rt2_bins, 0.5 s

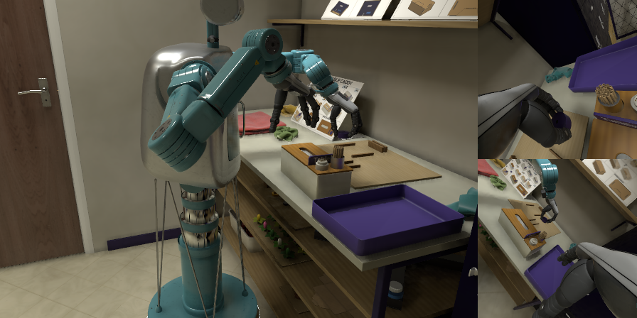R 338 -314 1122, 0 0 -100, 77 64 -1, 96, tips 15 -12 123, 21 106 124, 4 106 125. L 502 33 1009, 0 0 -100, -98 20 0, 31, tips 15 -23 124, 21 -68 125, 4 -70 125. Base. Camera 358 -1257 1375, -15 93 -34, 99 16 0

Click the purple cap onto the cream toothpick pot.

0 128 128 128 128 128 128 0 128 128 128 128 128 128 128 128 128 86 52 158 128 129 69 214 128 128 128 128 128 128 128 128 128 128 128 128
